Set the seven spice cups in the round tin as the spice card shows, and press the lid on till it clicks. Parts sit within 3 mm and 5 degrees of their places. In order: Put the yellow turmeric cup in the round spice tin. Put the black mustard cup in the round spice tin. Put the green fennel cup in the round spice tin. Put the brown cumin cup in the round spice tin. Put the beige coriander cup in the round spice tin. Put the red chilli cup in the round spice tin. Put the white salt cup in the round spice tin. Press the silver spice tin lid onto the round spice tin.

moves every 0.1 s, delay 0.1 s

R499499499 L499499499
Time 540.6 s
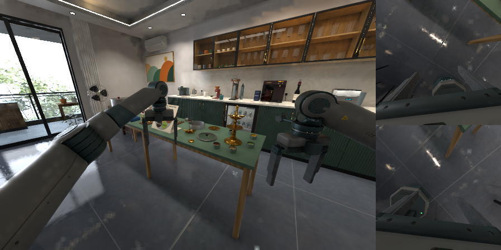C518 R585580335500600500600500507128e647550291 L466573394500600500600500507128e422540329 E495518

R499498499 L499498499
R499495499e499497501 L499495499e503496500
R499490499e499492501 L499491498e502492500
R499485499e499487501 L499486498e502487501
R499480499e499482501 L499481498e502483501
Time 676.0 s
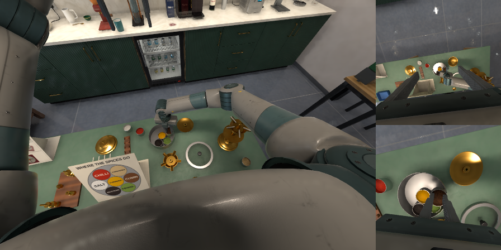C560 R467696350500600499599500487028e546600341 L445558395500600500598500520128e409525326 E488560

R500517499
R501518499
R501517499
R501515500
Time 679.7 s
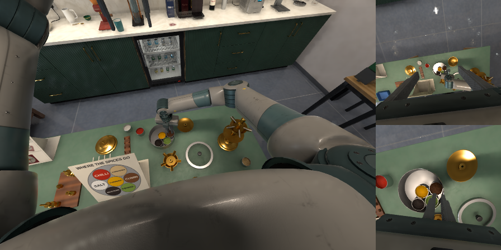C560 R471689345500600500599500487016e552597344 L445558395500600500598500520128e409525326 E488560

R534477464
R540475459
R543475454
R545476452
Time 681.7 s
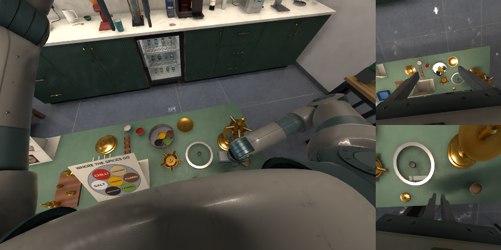C560 R553684291500600500600500504016e627590317 L444558396500600500598500520128e409525326 E488560

R564517504500490500500e550462454
R560514510500490500500
R554512515500491500500
R548512518500492500500
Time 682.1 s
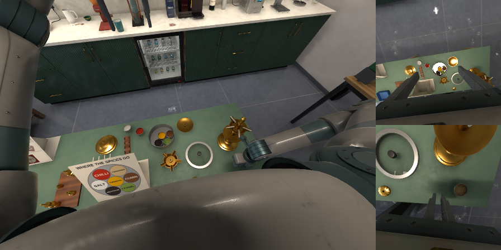C560 R573690292500600500599500516016e643579303 L444558396500600500598500520128e409525326 E488560

R542513518
R536514516
R530516513
R524517510
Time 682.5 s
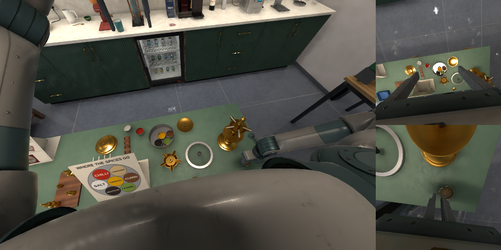C560 R588695299500600499598501521016e650570294 L444558396500600500598500520128e409525326 E488560

R517518506
R511516504e498508499
R505513502
R503509501
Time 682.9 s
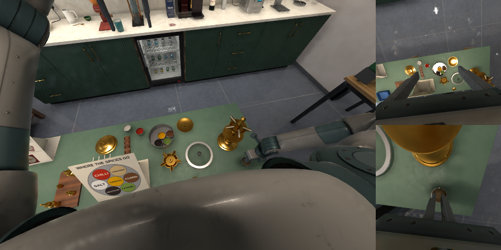C560 R593701301500600499598500521016e650571294 L444558396500600500598500520128e409525326 E488560

hold
R500502499
hold
hold
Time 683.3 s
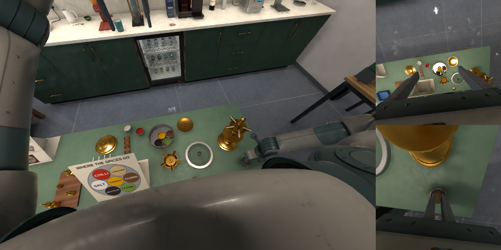C560 R593702301500600499598500521016e650572294 L444558396500600500598500520128e409525326 E488560

hold
hold
hold
R499499499
R498499499
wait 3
R500501498
R500503497
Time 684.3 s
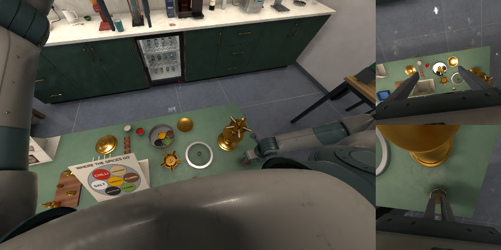C560 R593702301500600499598500521016e650572294 L444558396500600500598500520128e409525326 E488560

R500507497
R500510497
R500512498
R500511498
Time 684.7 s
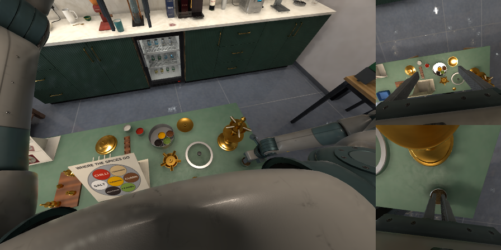C560 R593704300500600499598500521016e649573294 L444558396500600500598500520128e409525326 E488560

R499508498
R499506498501500500518
hold
hold
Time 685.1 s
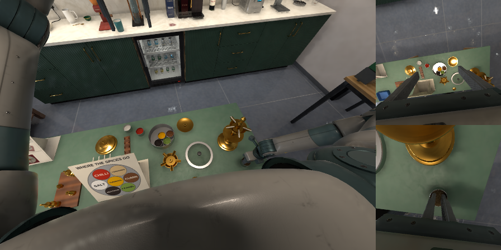C560 R593708300500600500598500521028e648576295 L444558396500600500598500520128e409525326 E488560

hold
hold
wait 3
R499501499500500499500
hold
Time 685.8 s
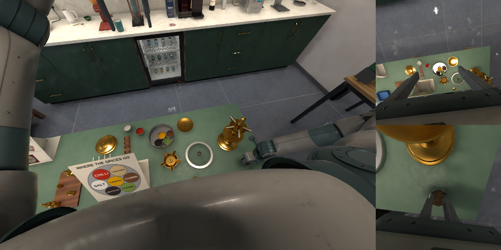C560 R593708300499600500598501521028e648576295 L444558396500600500598500520128e409525326 E488560

hold
hold
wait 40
R500498499
R499493499
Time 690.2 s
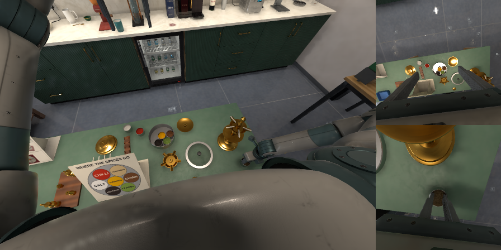C560 R593708300500600500598500521028e648576295 L444558396500600500598500520128e409525326 E488560

R496485498
R492478497
R485473494
R477471491
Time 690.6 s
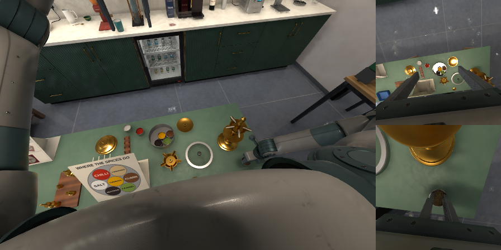C560 R592703300500600500598500521028e649574294 L444558396500600500598500520128e409525326 E488560

R466472486
R457473483
R448474480
R443475480e476527528
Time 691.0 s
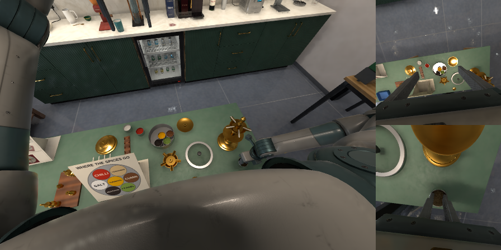C560 R581695296500600500598500521028e648575295 L444558396500600500598500520128e409525326 E488560

R439477483500502500500e467533535
R436479490500504500500
R435480496500506500500
R434481501500507500500
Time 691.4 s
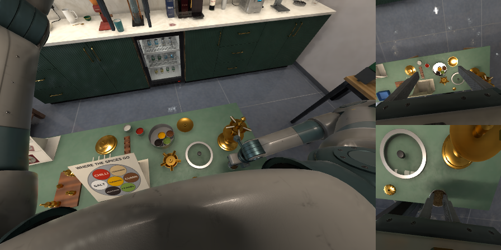C560 R562687292500600500598500518028e639584305 L444558396500600500598500520128e409525326 E488560

R435482506500508500500
R436482511500509500500
R437482514500509500500
R438482516500509500500e440517536
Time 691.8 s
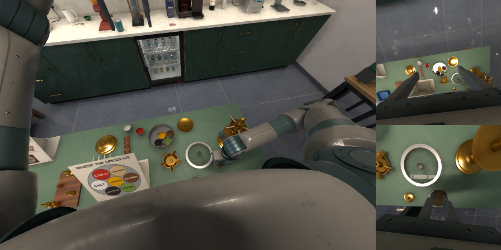C560 R539681295501600500600499508028e617598320 L444558396500600500598500520128e409525326 E488560

R439483519500509500500e440511535
R439483523500509500500
R439484526500509500500
R438484529500509501500
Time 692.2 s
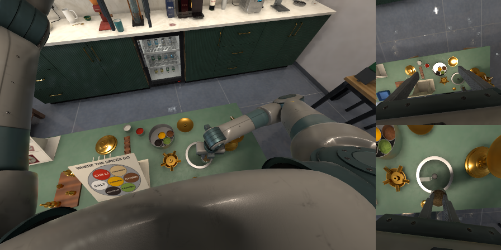C560 R522677301501600500600499499028e603602328 L444558396500600500598500520128e409525326 E488560

R439487531500509501500
R441489533500509501500
R444493536501507500500
R446495539
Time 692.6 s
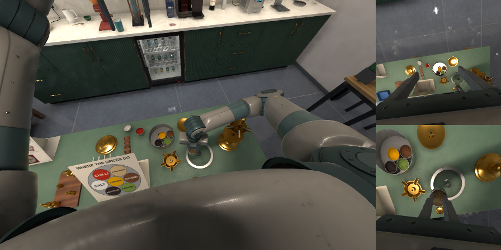C560 R501673313501600499599499488028e581602338 L444558396500600500598500520128e409525326 E488560

R449497543
R451499546
R453502547
R455505547
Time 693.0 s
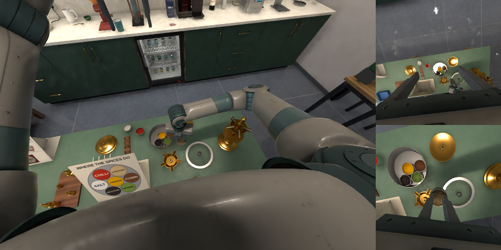C560 R487673325501600499599499487028e571600341 L444558396500600500598500520128e409525326 E488560

R456507548
R457510548
R458512548
R460513546
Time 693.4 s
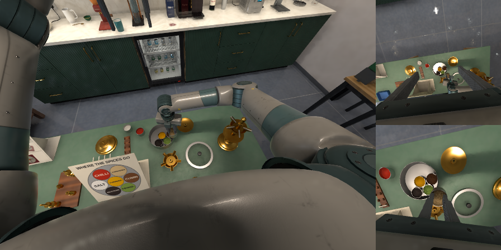C560 R471676343501600499599499487028e555597344 L445558396500600500598500520128e409525326 E488560

R464516541
R468518536501500501500
R475522530
R481525524
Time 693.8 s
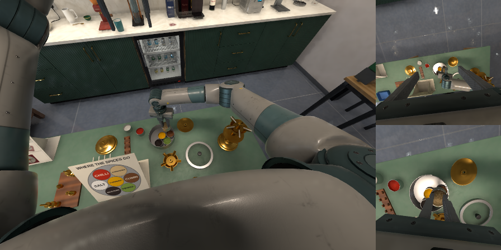C560 R460682356501600499599499487028e542597343 L445558395500600500598500520128e409525326 E488560

R487526518
R491525512
R495522508
R498518505
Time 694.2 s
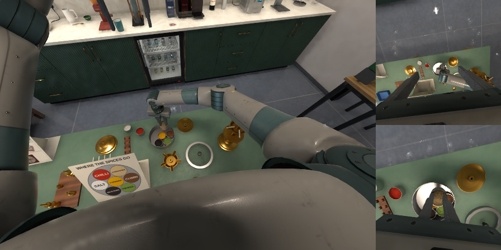C560 R457689360501600499599499487028e537599341 L445558395500600500598500520128e409525326 E488560

R499513502
R500509499
hold
R501502498
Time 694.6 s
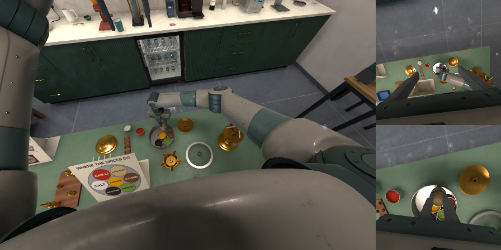C560 R456694361500600500599500487028e534601339 L445558395500600500598500520128e409525326 E488560

hold
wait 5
R502499499
hold
hold
